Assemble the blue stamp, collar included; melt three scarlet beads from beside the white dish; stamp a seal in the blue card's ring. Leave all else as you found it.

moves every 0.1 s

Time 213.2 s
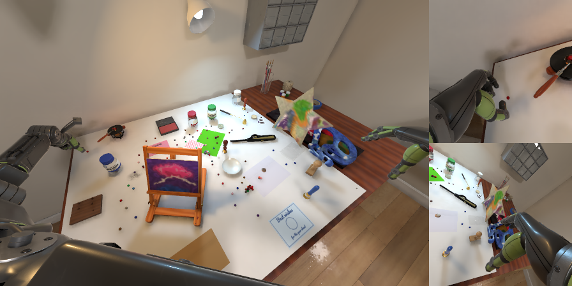C548 R617580312501598517501483598096t515488623i521606624m504606625r487607622l472604602e626583221 L334637372509599511578500437018t517474607i516426608m506456574r490460566l479461560e378575281 E510548

L501503500t500499500i501504500
L500502499t500499499i501505498m500500499r500500499l500500499
L500502499t500505500i501505500m500501500r500499500
L501503499t500501500
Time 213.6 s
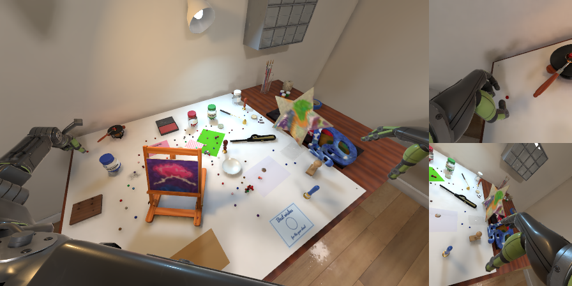C548 R617580312501598517501483598096t515488623i521606624m504606625r487607622l472604602e626583221 L334638372509599511578501437015t517474606i518434607m506457574r490460566l478461559e378576282 E510548

L501502500t500498500m500500501r500500501
Ll500500501
L500499499i500503499
L500499499t501490496i502511495m500500497r500500498l501500499
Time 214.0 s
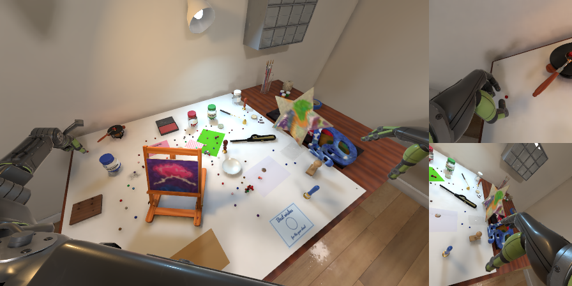C548 R617580312501598517501483598096t515488623i521606624m504606625r487607622l472604602e626583221 L334639372508599511578501437011t517472606i518436608m506456575r490460566l478461560e379576282 E510548

Lt500499500i499500500m500500499r500500499l501500500
Lt500496499i500503499m500500499r500500499l501500499
L501501500t500504502i499494503m500500502r500500501l500500501
L500503501499500500500
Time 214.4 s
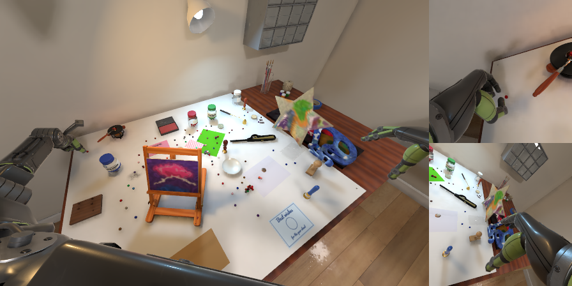C548 R617580312501598517501483598096t515488623i521606624m504606625r487607622l472604602e626583221 L334640372508599511578500438006t517468605i518438607m506457574r490460566l479461559e379576282 E510548

L500504502
L500504502
L500504502
L500504502
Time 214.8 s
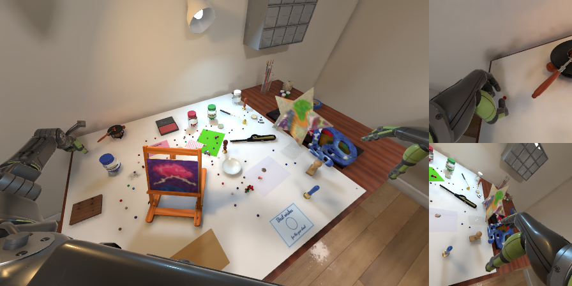C548 R617580312501598517501483598096t515488623i521606624m504606625r487607622l472604602e626583221 L333642373509599510578500438009t518470606i518436608m506457575r490460566l479461560e381578285 E510548

L500504501
L500504500
L500504499
L501504499
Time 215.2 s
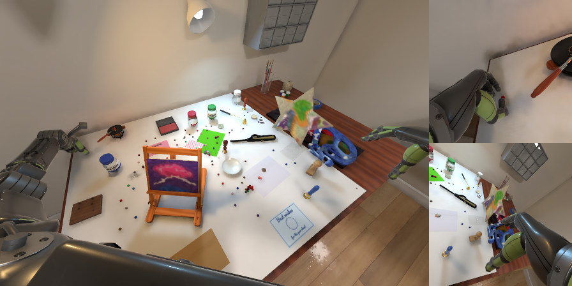C548 R617580312501598517501483598096t515488623i521606624m504606625r487607622l472604602e626583221 L333644373508599511578500438009t518470606i518436608m506457575r490460566l479461560e383579287 E510548

L501504499
L500503499
L500502500
hold
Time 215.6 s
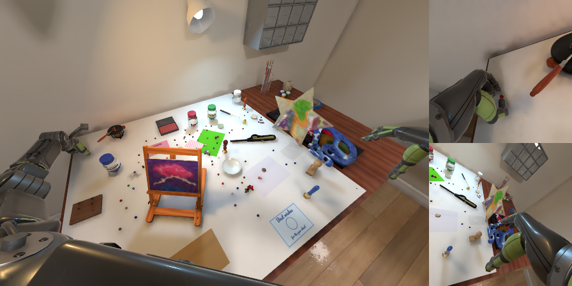C548 R617580312501598517501483598096t515488623i521606624m504606625r487607622l472604602e626583221 L333646373508599511578500438009t518470606i518436608m506457575r490460566l479461560e384580288 E510548

L501500499
L500500499
L500501499
hold
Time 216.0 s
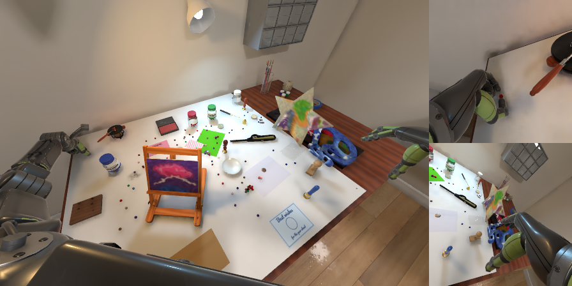C548 R617580312501598517501483598096t515488623i521606624m504606625r487607622l472604602e626583221 L333647373508599511578500438009t518470606i518436608m506457575r490460566l479461560e384580288 E510548

L501501500
hold
L501501499
L500499499
hold
Li499500500
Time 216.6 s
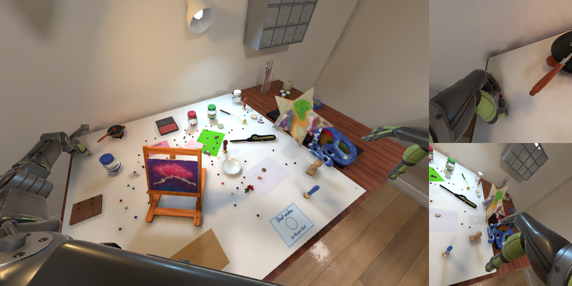C548 R617581312501598517501483598096t515488623i521606624m504606625r487607622l472604602e626583221 L333647373508599511578500438009t518470606i518436608m506457575r490460566l479461560e384581288 E510548

Li499499500
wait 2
Lt500495500i500504500
hold
L501499500i501505500
Li501505500
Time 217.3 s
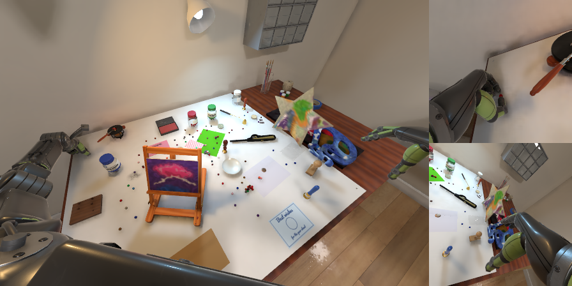C548 R617580312501598517501483598096t515488623i521606624m504606625r487607622l472604602e626583221 L333647373508599511578500438003t518466606i518440607m506457574r490460566l479461560e384581288 E510548

hold
Lt500503500i500504500
Lt500504500i500504500
Li500504500
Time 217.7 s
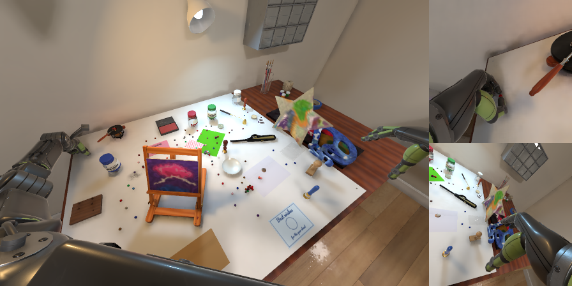C548 R617580312501598517501483598096t515488623i521606624m504606625r487607622l472604602e626583221 L333647373508599511578500438002t518467606i519444607m506457574r490460566l479461560e384581288 E510548

Li501504500
Lt500499500i500501500
Lt500495499i500502499m500500497r500500498l500500498
Lt500496499i500501499r500500497
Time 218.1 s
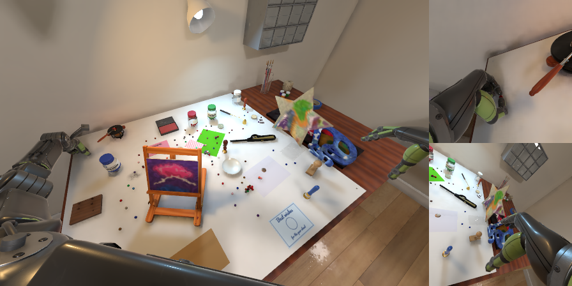C548 R617580312501598517501483598096t515488623i521606624m504606625r487607622l472604602e626583221 L333647373508599511578500438001t518468606i519447607m506457574r490460566l479461560e384581288 E510548

Lm500500497l500500497
L500499499m500500497r500500497
Lm500500497l501500498
L500497499i500503499r500499498l500499498
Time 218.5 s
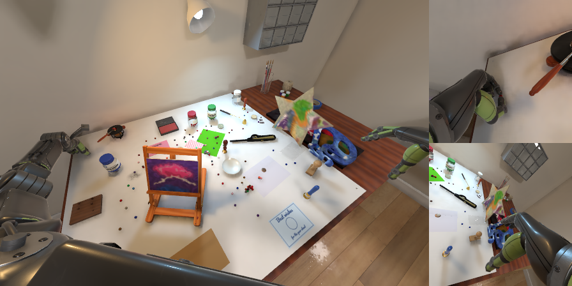C548 R617581312501598517501483598096t515488623i521606624m504606625r487607622l472604602e626583221 L333647373508599511578500438000t518466606i519446608m507456570r490460562l479461556e384581288 E510548

L500494499
L500491499m500500499r500499498
L500489499i501503498
L500485499m500500499
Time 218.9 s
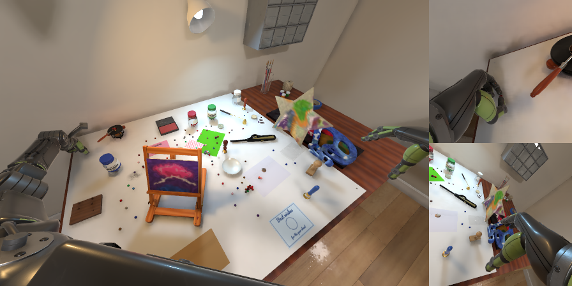C548 R617580312501598517501483598096t515488623i521606624m504606625r487607622l472604602e626583221 L333645373508599511578500438000t518466606i519446608m507456568r490459561l478460555e383579287 E510548

L500478499l501500499
L501470500
L502464501
L508467507501501501500
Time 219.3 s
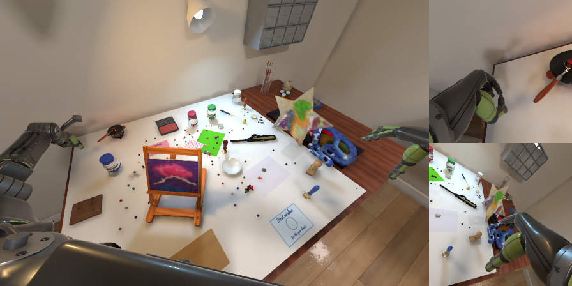C548 R617580312501598517501483598096t515488623i521606624m504606625r487607622l472604602e626583221 L333633373508599511578500438000t518466606i519446608m507456568r490459560l479460554e379574283 E510548

L517475517503501502500m500500499
L525486524504501502500
L530494528504502503500
L531498529504502503500r499499499
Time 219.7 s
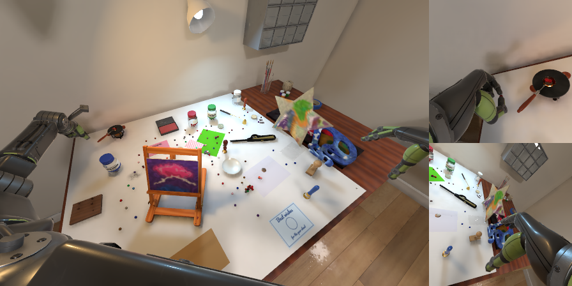C548 R617580312501598517501483598096t515488623i521606624m504606625r487607622l472604602e626583221 L343626383505599515577506436000t518466606i519446608m507456567r490459560l479460554e380575286 E510548

L531500529505501503500i500504498
L530500528505501504500m500499499l500500499
L529499527504501504500t500498499
L524500522504501503500
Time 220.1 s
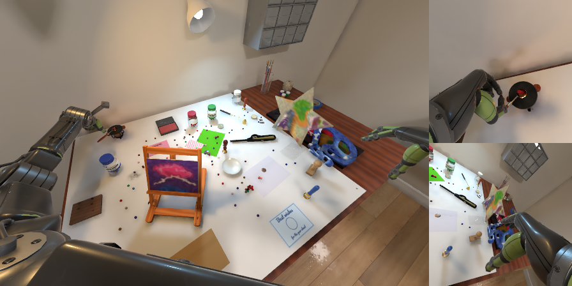C548 R617581312501598517501483598096t515488623i521606624m504606625r487607622l472604602e626583221 L356626395501598522575514435000t518466606i519446608m507456566r490458559l478459554e387579293 E510548

L516504515503501502500
L509504508
L504501503
hold
